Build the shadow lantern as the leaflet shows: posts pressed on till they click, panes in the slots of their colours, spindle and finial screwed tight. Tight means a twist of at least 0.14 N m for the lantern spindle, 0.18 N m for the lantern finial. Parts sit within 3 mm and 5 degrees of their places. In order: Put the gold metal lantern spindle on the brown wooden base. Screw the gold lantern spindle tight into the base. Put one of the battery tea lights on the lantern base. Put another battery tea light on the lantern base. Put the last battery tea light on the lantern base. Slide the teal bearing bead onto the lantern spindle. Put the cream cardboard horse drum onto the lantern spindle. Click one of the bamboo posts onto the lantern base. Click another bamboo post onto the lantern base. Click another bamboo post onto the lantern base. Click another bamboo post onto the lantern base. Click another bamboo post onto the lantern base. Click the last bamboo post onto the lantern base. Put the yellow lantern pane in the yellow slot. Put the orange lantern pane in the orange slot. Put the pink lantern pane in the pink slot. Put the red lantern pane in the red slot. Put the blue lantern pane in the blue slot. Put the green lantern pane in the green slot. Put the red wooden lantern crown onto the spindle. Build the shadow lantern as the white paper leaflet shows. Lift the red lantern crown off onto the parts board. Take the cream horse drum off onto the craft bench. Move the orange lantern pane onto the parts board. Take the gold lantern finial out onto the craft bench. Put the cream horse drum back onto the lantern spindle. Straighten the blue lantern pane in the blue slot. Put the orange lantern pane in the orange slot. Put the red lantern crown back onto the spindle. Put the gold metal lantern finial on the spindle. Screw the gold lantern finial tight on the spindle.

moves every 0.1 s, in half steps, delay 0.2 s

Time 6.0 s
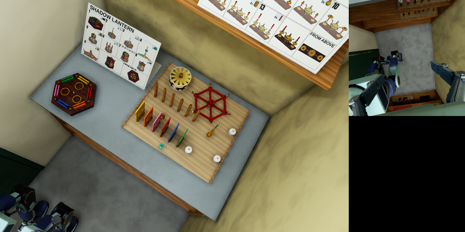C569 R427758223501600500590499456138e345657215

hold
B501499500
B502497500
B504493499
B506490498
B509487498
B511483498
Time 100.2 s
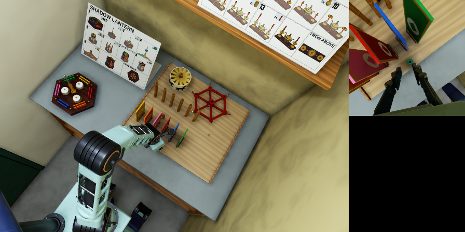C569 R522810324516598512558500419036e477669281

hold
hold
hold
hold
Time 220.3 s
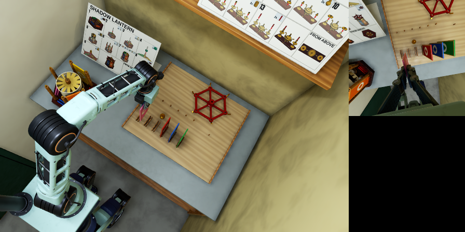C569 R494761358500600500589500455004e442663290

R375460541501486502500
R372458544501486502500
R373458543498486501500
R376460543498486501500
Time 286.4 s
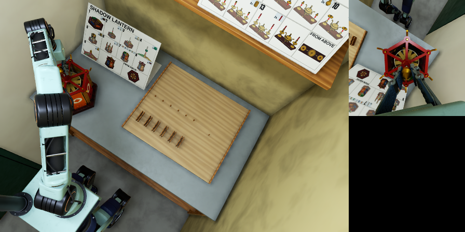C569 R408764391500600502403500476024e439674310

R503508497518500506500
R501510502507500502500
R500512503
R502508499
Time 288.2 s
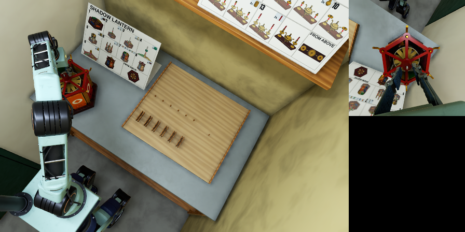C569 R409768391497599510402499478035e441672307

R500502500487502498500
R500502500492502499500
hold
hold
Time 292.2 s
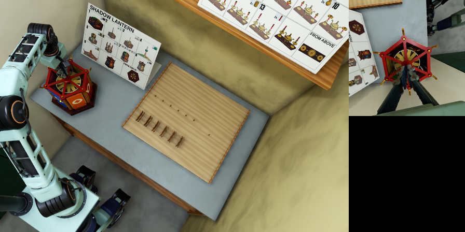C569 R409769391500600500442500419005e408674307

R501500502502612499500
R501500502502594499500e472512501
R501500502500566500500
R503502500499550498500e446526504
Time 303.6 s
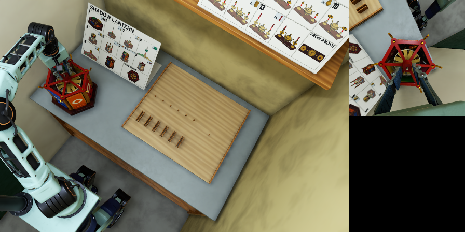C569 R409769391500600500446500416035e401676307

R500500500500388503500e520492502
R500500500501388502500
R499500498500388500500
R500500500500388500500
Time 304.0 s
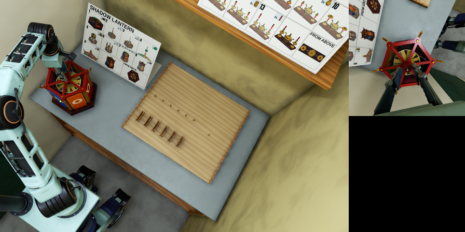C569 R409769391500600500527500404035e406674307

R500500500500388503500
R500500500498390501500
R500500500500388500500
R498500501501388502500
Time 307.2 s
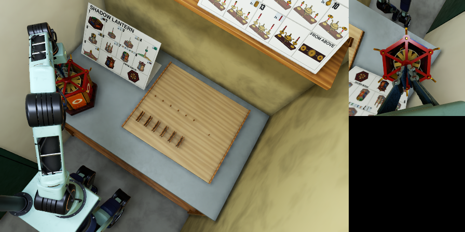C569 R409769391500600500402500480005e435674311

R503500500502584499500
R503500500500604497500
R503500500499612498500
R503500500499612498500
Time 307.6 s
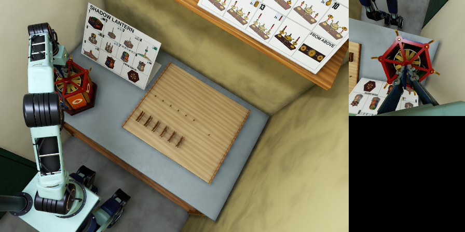C569 R409769391500600500403500525005e431673310

R502500499500610497500
R502500499500612497500
R500500500500612497500
R500500500500612500500
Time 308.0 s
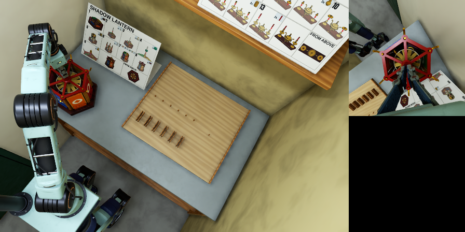C569 R409769391500600500456500590005e427673309

R500500500500614500500
R498500501499612498500
R498500501499610498500e470502496
R498500501502612499500
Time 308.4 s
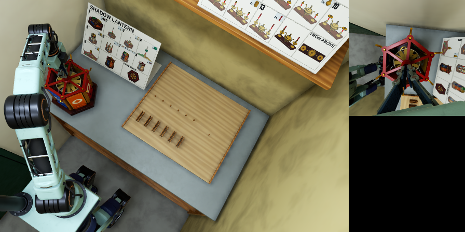C569 R409769391500600500540500592005e422672309

R500500503502612499500
R501500502500612497500
R501500502499612498500
R501500502502614499500
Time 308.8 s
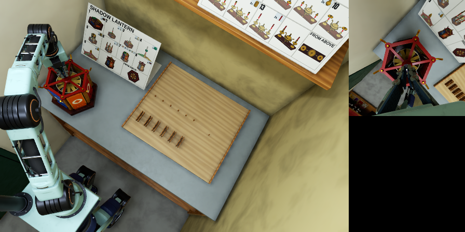C569 R409769391500600500595500531005e417673308

R503500500502612499500
R502500499499612498500
R500500500499612498500
R500500500500612497500
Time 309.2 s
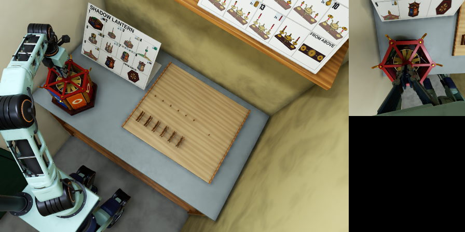C569 R409769391500600500585500448005e412673308

R500500500502614499500e470506496
R500500500500612500500
R499500498500614500500
R498500501500612497500
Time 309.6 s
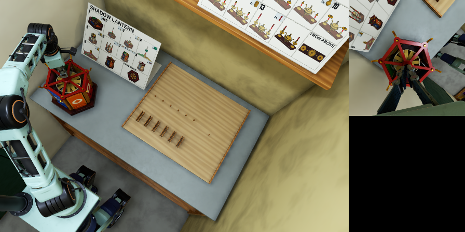C569 R409769391500600500516500401005e407675307

R498500501500612497500
R500500503500612500500
R501500502500612500500
R501500502502612499500e466512500
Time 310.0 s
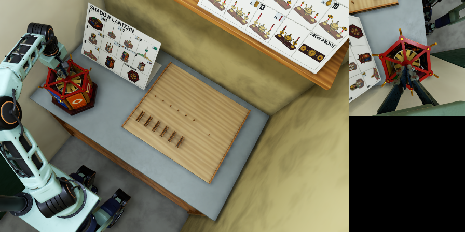C569 R409769391500600500436500423005e401676307

R501500502500604497500
R501500502500580497500
R503500500500562500500e466520503
R503500500500536500500e464522502
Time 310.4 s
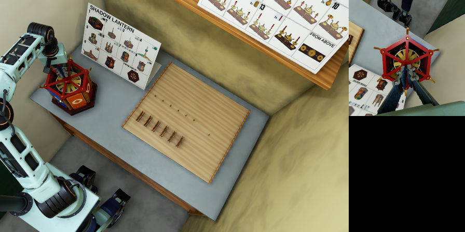C569 R408769391500600500400500491005e395679307

hold
R500500500500502500500
hold
R500500500500500500529
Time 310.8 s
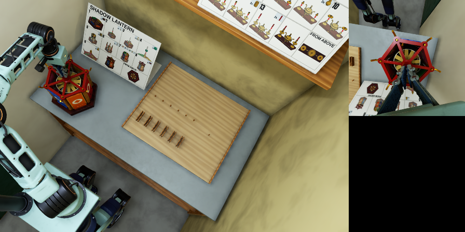C569 R409769391500600500401500514005e391682307

hold
hold
R500500500
hold
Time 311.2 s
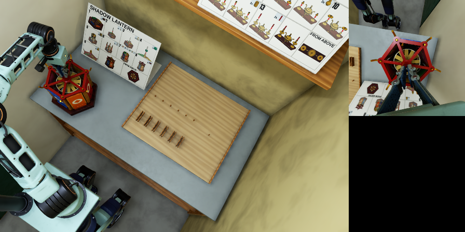C569 R409769391500600500401500514018e391682307

hold
R500500500500498500500
R500500500500470500500
R502500499500432500500
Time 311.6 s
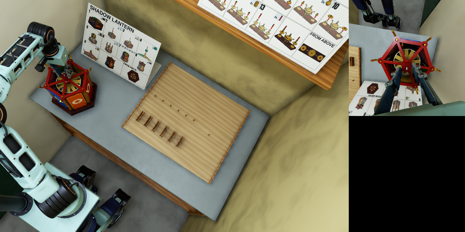C569 R409769391500600500401500514035e391682307

R502500499500406500500
R500500500500396500500
R500500500500390500500
R500500500501388502500e526488499
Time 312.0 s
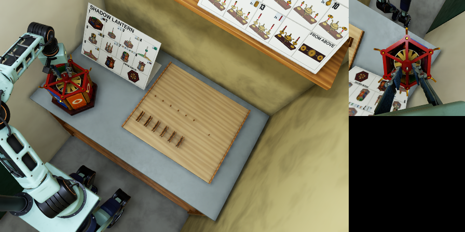C569 R409769391500600500408500461035e396679307

R500500500501390502500
R500500500500388500500
R502500499500386500500
R500500500498388501500
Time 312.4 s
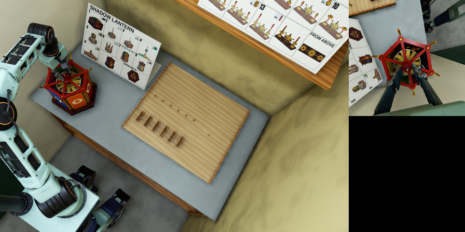C569 R409769391500600501469500405035e402676307

R500500500498388501500
R501500502500386503500
R500500500500390503500e520494502
R500500500500390500500
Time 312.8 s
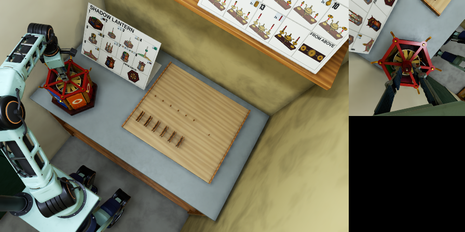C569 R409769391500600500553500415035e408674307

R499500498500390500500
R500500500500386503500
R500500500500388503500
R500500500500390500500
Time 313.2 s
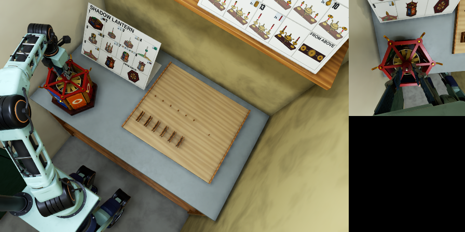C569 R409769391500600500599500484035e413673308

R500500500500388500500
R500500500501390502500
R500500500501388502500e517500501
R500500500500388500500
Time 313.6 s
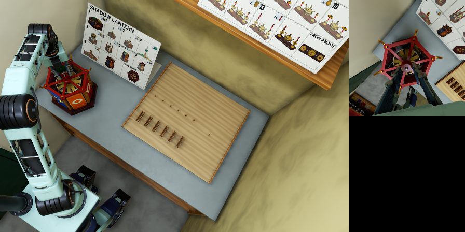C569 R409769391500600500577500564035e419673308

R500500500498388501500
R500500500498388501500
R500500500500388500500
R500500500501388502500
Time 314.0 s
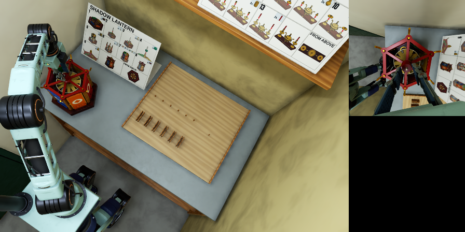C569 R409769391500600500502500600035e423673309

R500500500500390503500
R500500500498388501500e517500504
R500500500500388500500
R499502498501392502500
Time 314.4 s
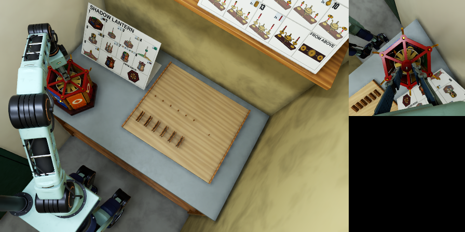C569 R409769391500600500425500566035e427673310

R502502499501400502500
R501500502500420500500
R498500501498452501500e522508507
R498500501498482501500
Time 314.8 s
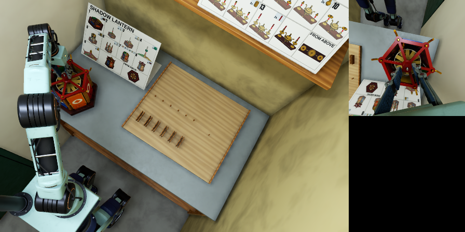C569 R409769391500600501400500495035e432673310

hold
hold
R499500498500500500465
hold
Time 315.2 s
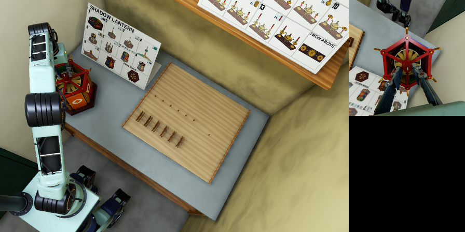C569 R409769391500600500402500480035e434674311

hold
hold
hold
hold
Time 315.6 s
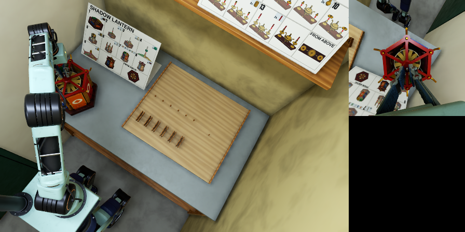C569 R409769391500600500402500480005e434674311

R503500500500504500500
R503500500500532500500
R503500500502566499500
R502500499500590497500
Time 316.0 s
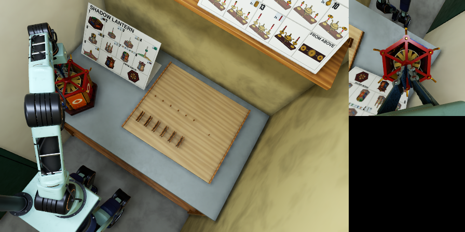C569 R409769391500600500401500484005e433674311

R502500499500604497500
R503500500500608497500
R502500499499608498500
R502500499499610498500
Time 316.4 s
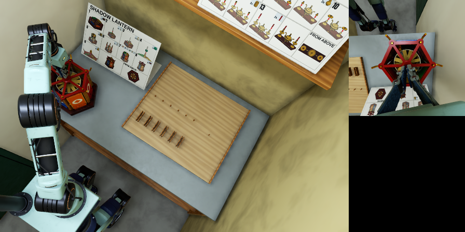C569 R408769391500600500414500551005e429673310

R502500499500608497500
R502500499500610497500
R502500499499610498500
R500500500499610498500
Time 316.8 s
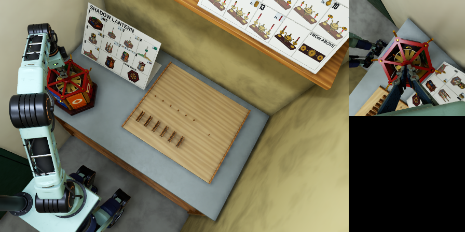C569 R409769391500600500480500598005e425673309

R499500498500608497500
R497500500502608499500e472500495
R498500501500610500500
R500500500500608500500
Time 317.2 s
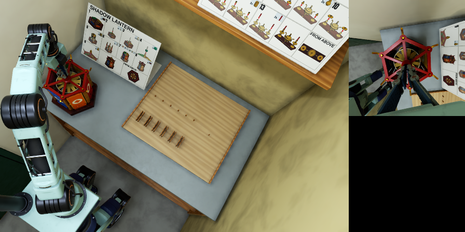C569 R409769391501600500560500580005e420673308

R500500500499608498500
R500500500499608498500
R500500500502608499500
R500500500502610499500
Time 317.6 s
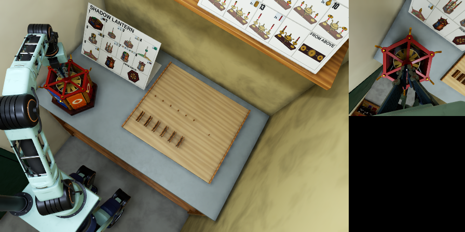C569 R409769391500600499600500510005e415673308

R500500500500608500500
R501500502499608498500
R500500500499608498500e469504498
R500500500500606497500
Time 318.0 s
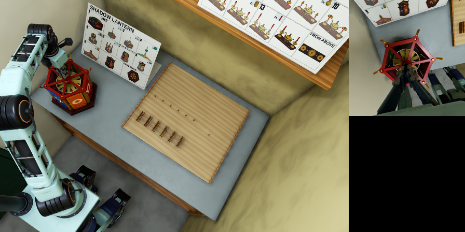C569 R408769391499600500574500432005e411674308

R500500500500610497500
R500500500502608499500
R500500500500610500500
R500500500500608500500
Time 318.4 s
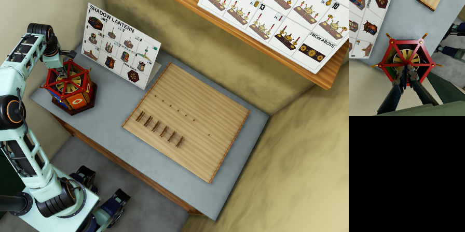C569 R409769391500600500500500400005e405675307

R500500500499610498500
R500500500500608497500
R500500500502610499500
R500500500500594500500e470514499
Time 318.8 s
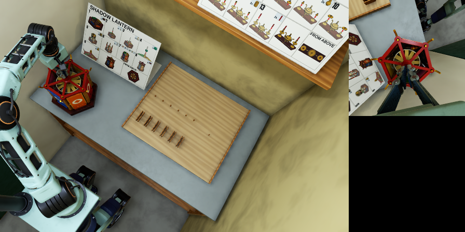C569 R409769391500600500426500433005e399677307

R500500500500576500500
R500500500499558498500
R500500500500546500500
R500500500500528500500
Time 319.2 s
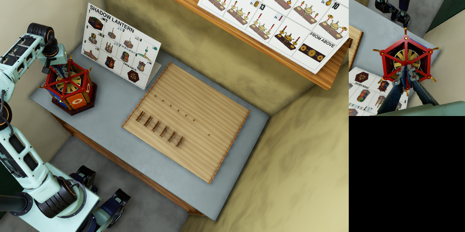C569 R408769391500600500400500493005e394679307

hold
R500500500500502500500
hold
R500500500500500500529
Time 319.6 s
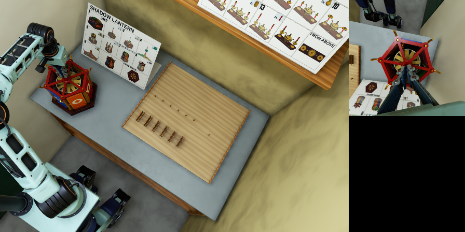C569 R408769391500600500401500510005e393679307

hold
hold
hold
hold
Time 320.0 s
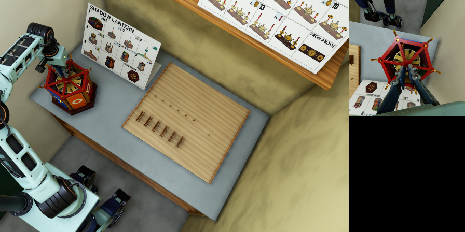C569 R408769391500600500401500510025e393679307

hold
R500500500500498500500
R500500500500474500500
R501500502500444500500
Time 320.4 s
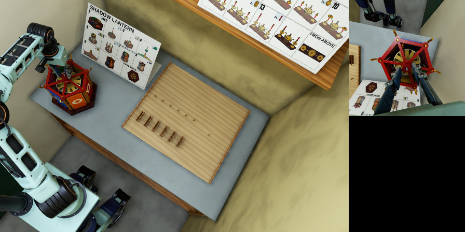C569 R408770391500600500400500510035e393679307

R503500500500424500500
R503500500500414500500
R500498500500408500500
R500498500500408500500
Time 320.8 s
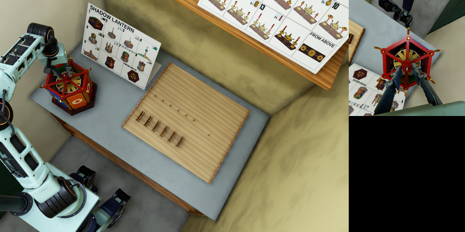C569 R409770391500600500409500458035e398677307

R500500500500408500500
R501500502498410501500e517496501
R500500503498420501500
R498500501500434500500
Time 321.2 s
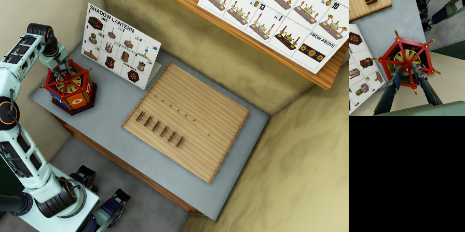C569 R409769391500600500458500409035e403676307

R500500500501460502500
R502500499501484502500
R500500500500498500500
hold
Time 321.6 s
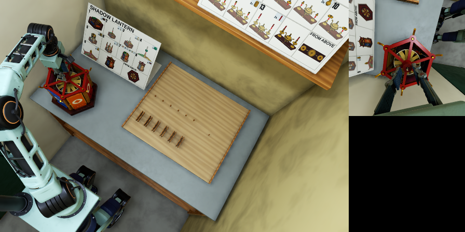C569 R409769391500600501490501401035e405675307

R500500500500500500465
hold
hold
hold
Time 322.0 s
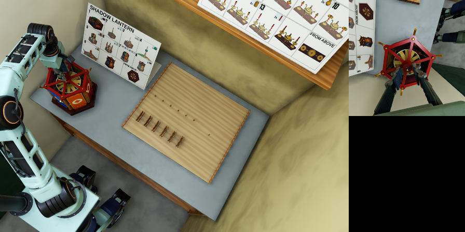C569 R409769391500600501490501401028e405675307

hold
hold
R498500501500502500500
R498500501500520500500
